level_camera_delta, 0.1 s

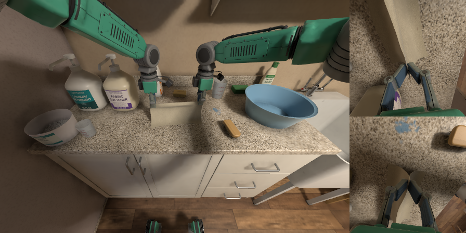R 124 336 474, -1 100 0, 10 0 -99, 4. L -101 336 452, 0 100 0, 9 0 -100, 3. Base. Head 0 42. Camera 1337, 0 67 74, 100 0 0

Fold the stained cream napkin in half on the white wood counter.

R500466501500500500503 L500465502500500500497 B500500500
